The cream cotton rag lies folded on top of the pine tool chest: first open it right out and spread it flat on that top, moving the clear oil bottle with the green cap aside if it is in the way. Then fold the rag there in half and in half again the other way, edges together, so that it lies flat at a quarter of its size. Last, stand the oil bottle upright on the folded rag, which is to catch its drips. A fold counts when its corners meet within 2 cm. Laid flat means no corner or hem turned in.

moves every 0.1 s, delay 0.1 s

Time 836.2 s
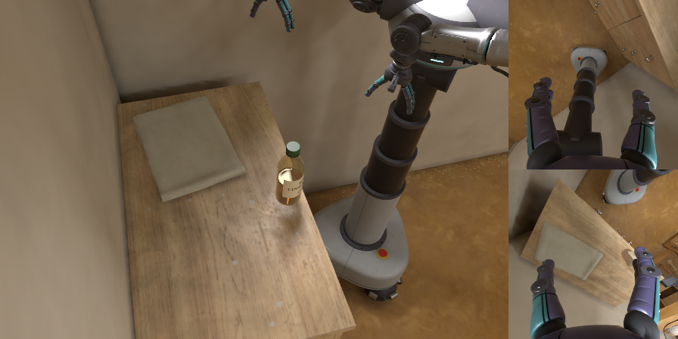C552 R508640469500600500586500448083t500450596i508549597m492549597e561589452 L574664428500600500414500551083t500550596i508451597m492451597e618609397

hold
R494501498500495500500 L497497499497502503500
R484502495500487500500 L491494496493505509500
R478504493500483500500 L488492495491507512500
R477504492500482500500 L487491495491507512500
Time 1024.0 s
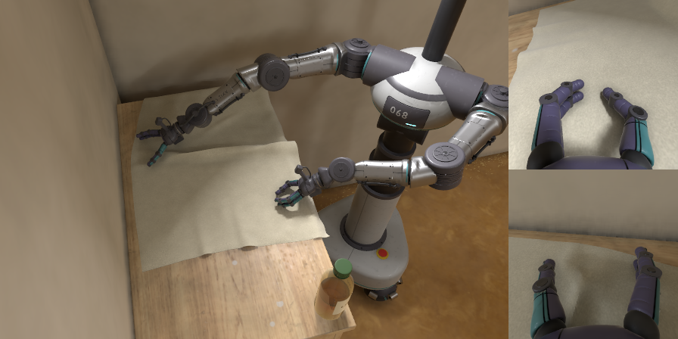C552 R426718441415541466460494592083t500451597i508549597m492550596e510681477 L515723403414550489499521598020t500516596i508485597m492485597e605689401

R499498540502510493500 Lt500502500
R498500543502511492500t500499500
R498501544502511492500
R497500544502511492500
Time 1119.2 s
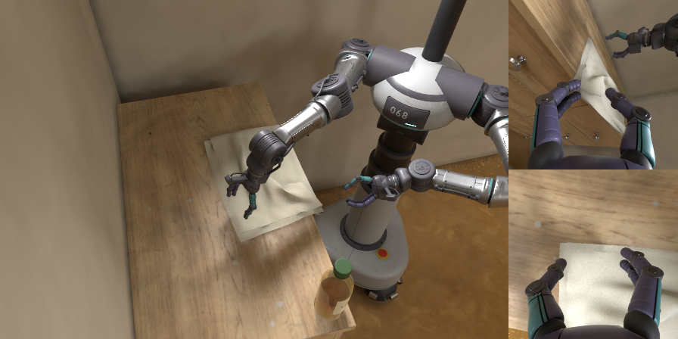C552 R489710390463591479449499586062t500463596i508536597m492536597e544671438 L556711397404524485471418549026t500519596i508481597m492482597e648689384

R490511506500491500500
R493511504501494500500
R497512502500497500500
R499512501
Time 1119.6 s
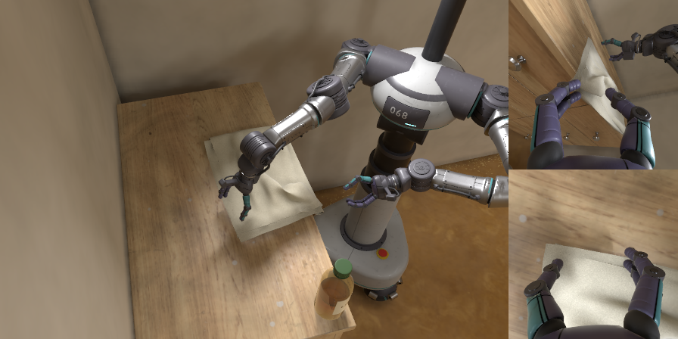C552 R486715391465591476440498580067t500460596i508539597m492539597e542672439 L555711397404524485471418549026t500519596i508481597m492482597e648689384

R500511501
R500506501
R500502500
hold
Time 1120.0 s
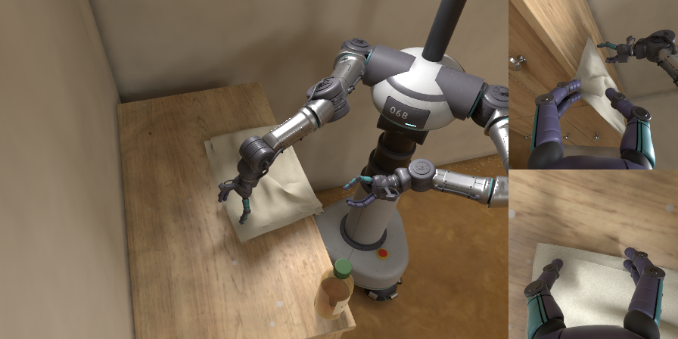C552 R485719392466591475440499580067t500460596i508539597m492539597e542674438 L556711397404524485471418549026t500519596i508481597m492482597e648689384

hold
R500504500
R500509500
R500509501
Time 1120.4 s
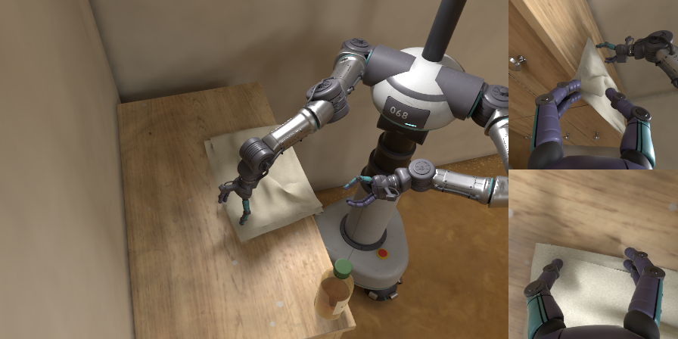C552 R485720392466591475440499580067t500460596i508539597m492539597e542674438 L556711397404524485471418549026t500519596i508481597m492482597e648689384

R500506501
R501502500
hold
R500501500
hold
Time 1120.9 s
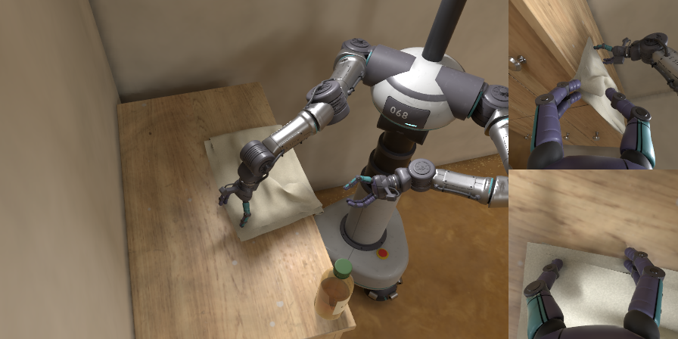C552 R485722392465591475440499580068t500460596i508539597m492539597e542675438 L556711397404524485471418549026t500519596i508481597m492482597e648689384

Rt500499500i500501500m500501500
R500501499500502500500t500495500i500505500m500505500
R500501497500504500500t500490500i500508500m500510500
R500501497500504500500t500490499m500510500
R500501497500505500500t500492498m500508499
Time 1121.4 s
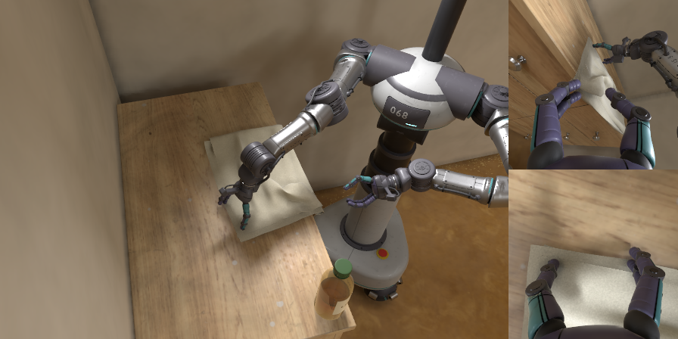C552 R486722391464590477443499582080t500454596i508545597m492545597e542676438 L556711397404524485471418549026t500519596i508481597m492482597e648689384

R500501497500505500500t500496499m500505499
R500501497500505500500t500499499m500502499
hold
Rt500505502i500497501m500496501
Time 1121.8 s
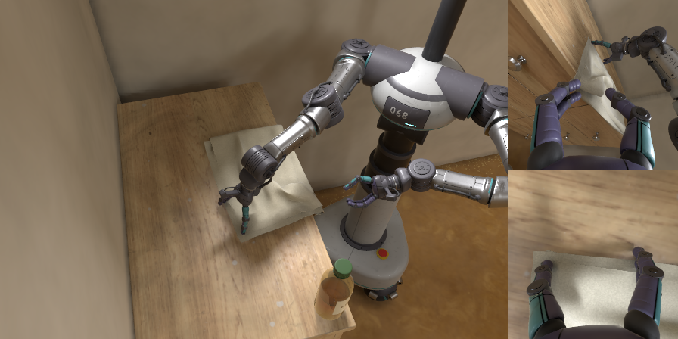C552 R486723389463590479449499586083t500449595i508547597m492551596e540679439 L556711397404524485471418549026t500519596i508481597m492482597e648689384

Rt500511504i500493502m500491503
Rt500512504i500492502m500490504
Rt500509502i500495501m500493503
Rm500494502
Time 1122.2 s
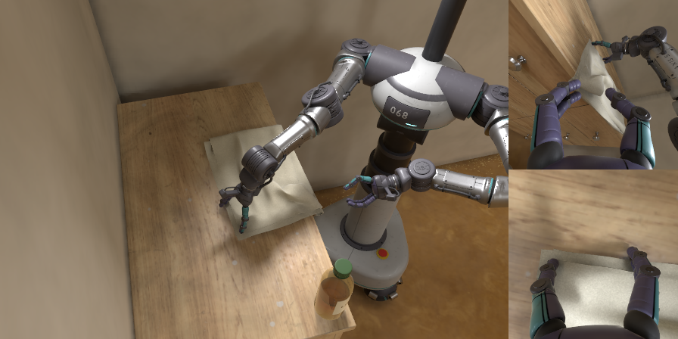C552 R486722389463590479449499586077t500456597i508541599m492547598e540679439 L556711397404524485471418549026t500519596i508481597m492482597e648689384

R500495500t500503501i500501500m500496501
R500483500t500501500i500502499m500497500
R500475504501501499500t500499499m500500499
R503476511501501498500t500493498i500506498m500504498
